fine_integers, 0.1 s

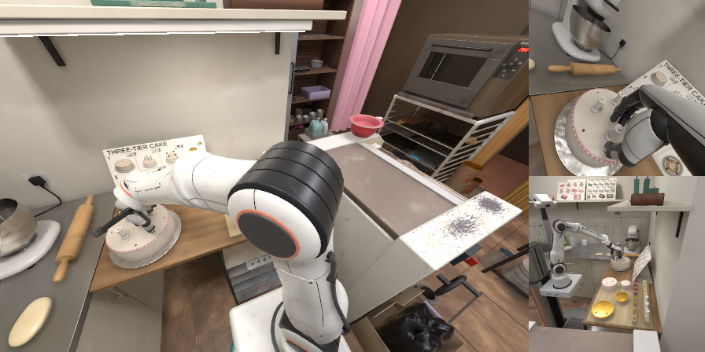R 518 411 1033, 4 3 -100, 82 57 5, 44, tips 21 33 177, 34 99 178, 9 99 178, -14 59 91, -31 55 82. Base. Camera 20 128 1599, 70 -26 -66, -35 -94 0
51801,41073,103297,14371,27670,773,4383,2114,3347,17676,3393,9854,17817,900,9864,17785,-1431,5917,9104,-3051,5466,8209,0,0,0

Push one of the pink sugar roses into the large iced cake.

51818,41080,103594,14370,27669,773,4303,2113,3400,17675,3345,9789,17847,895,9805,17782,-1450,5884,9184,-2949,5517,8408,0,-14,-3
